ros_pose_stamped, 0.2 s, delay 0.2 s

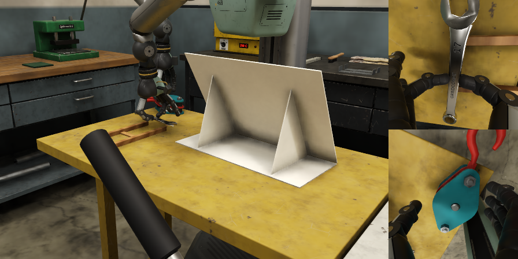R 308 -178 940, 0 0 -100, -67 -74 0, 99, tips 0 -59 145, 23 58 147, 0 58 147, -23 58 147. L 415 1 891, -14 -4 -99, 96 25 -15, 11, tips 0 17 129, 23 -78 145, 0 -12 132, -23 -83 144. Base. Camera 864 1139 1263, -44 -84 -32, -89 46 0
right_pose: {position: {x: 0.3080, y: -0.1778, z: 0.9396}, orientation: {x: 0.933, y: -0.361, z: -0.001, w: 0.000}}
right_gripper: {position: 0.0995}
right_thumb: {thumb_x: 0.0000, thumb_y: -0.0595, thumb_z: 0.1454}
right_index: {index_x: 0.0230, index_y: 0.0576, index_z: 0.1469}
right_middle: {middle_x: 0.0000, middle_y: 0.0577, middle_z: 0.1469}
right_ring: {ring_x: -0.0230, ring_y: 0.0579, ring_z: 0.1470}
left_pose: {position: {x: 0.4146, y: 0.0011, z: 0.8912}, orientation: {x: -0.611, y: -0.788, z: 0.059, w: 0.045}}
left_gripper: {position: 0.0112}
left_thumb: {thumb_x: 0.0000, thumb_y: 0.0166, thumb_z: 0.1288}
left_index: {index_x: 0.0230, index_y: -0.0782, index_z: 0.1453}
left_middle: {middle_x: 0.0000, middle_y: -0.0123, middle_z: 0.1316}
left_ring: {ring_x: -0.0230, ring_y: -0.0829, ring_z: 0.1437}
base: {forward: 0.0000, left: 0.0000, turn_left: 0.000}

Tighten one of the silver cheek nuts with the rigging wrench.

right_pose: {position: {x: 0.3077, y: -0.1773, z: 0.9397}, orientation: {x: 0.933, y: -0.361, z: -0.001, w: 0.000}}
right_gripper: {position: 0.0997}
right_thumb: {thumb_x: 0.0000, thumb_y: -0.0598, thumb_z: 0.1453}
right_index: {index_x: 0.0230, index_y: 0.0580, index_z: 0.1468}
right_middle: {middle_x: 0.0000, middle_y: 0.0581, middle_z: 0.1469}
right_ring: {ring_x: -0.0230, ring_y: 0.0582, ring_z: 0.1470}
left_pose: {position: {x: 0.4330, y: 0.0115, z: 0.8810}, orientation: {x: -0.569, y: -0.818, z: 0.071, w: 0.048}}
left_gripper: {position: 0.0000}
left_thumb: {thumb_x: 0.0000, thumb_y: 0.0120, thumb_z: 0.1266}
left_index: {index_x: 0.0230, index_y: -0.0781, index_z: 0.1453}
left_middle: {middle_x: 0.0000, middle_y: -0.0039, middle_z: 0.1268}
left_ring: {ring_x: -0.0230, ring_y: -0.0878, ring_z: 0.1401}
